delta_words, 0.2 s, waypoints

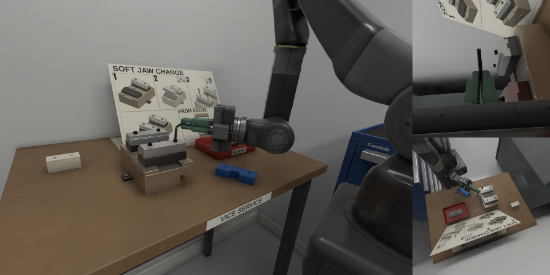R -42 132 512, -98 0 21, 0 100 0, 4. Camera 265, 2 31 95, 100 -7 0

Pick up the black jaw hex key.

R down 1 tipaway 0 open 31
